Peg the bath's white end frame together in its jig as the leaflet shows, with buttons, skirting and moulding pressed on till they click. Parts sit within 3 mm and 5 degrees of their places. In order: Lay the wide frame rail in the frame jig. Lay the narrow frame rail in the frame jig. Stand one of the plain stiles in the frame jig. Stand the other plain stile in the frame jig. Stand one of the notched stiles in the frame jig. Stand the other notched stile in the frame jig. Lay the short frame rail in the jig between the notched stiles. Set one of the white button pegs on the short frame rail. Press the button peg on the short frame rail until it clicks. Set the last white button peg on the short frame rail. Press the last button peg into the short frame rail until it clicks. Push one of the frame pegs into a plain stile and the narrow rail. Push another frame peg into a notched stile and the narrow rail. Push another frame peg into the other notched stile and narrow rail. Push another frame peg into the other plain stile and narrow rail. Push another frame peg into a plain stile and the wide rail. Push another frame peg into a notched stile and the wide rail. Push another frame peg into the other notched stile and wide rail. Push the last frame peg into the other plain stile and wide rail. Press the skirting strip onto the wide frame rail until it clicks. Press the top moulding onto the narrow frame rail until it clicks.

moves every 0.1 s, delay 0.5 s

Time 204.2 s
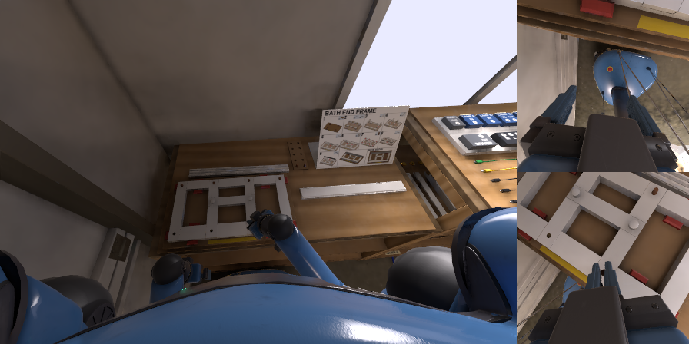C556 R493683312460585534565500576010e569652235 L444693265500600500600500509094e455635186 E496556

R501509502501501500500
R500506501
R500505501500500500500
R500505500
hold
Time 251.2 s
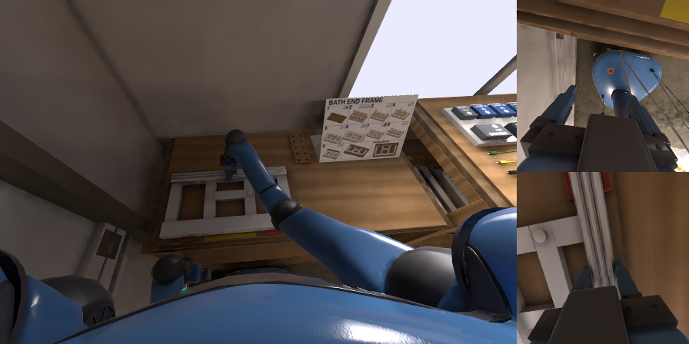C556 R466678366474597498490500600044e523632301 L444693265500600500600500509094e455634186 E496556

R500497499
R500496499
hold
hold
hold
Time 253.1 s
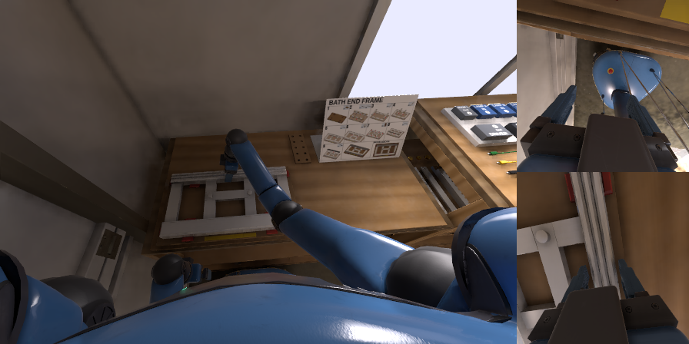C556 R466677366473596498490499600056e524633300 L444693265500600500600500509094e455634185 E496556

R500480500
R499488500
hold
hold
hold
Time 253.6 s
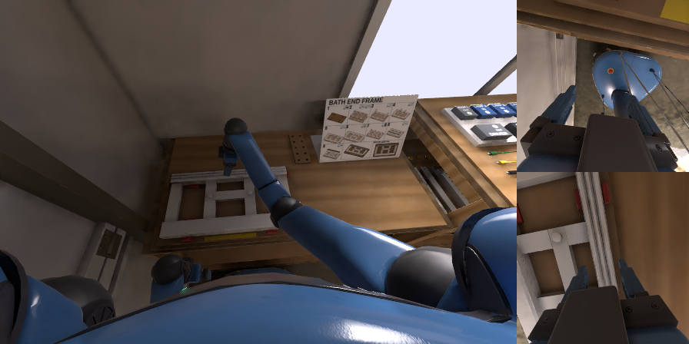C556 R466662366473596498491499600056e522630302 L444693265500600500600500509094e455634185 E496556

hold
hold
hold
hold
hold
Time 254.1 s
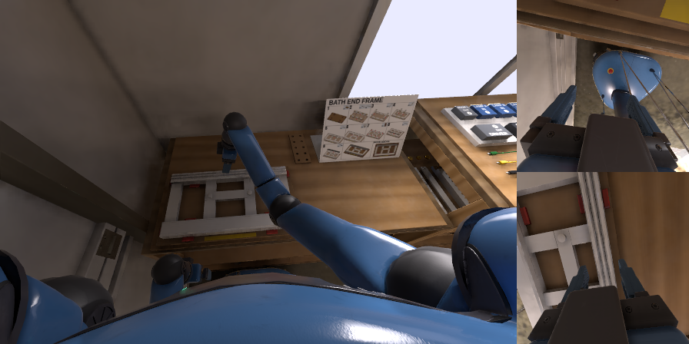C556 R466659366473596498490500600056e522629303 L444693265500600500600500509094e455634185 E496556

hold
hold
hold
hold
hold
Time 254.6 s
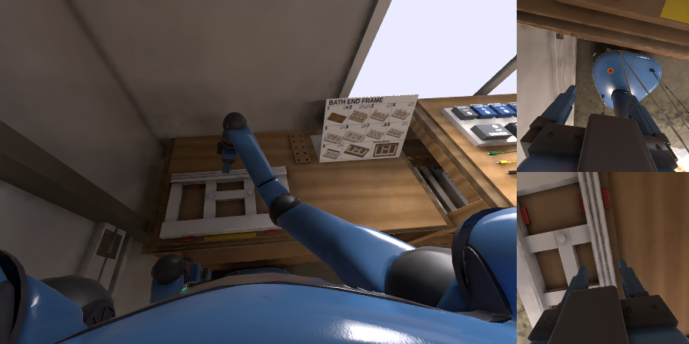C556 R466660366473596498490500600056e522629303 L444693265500600500600500509094e455634185 E496556

done
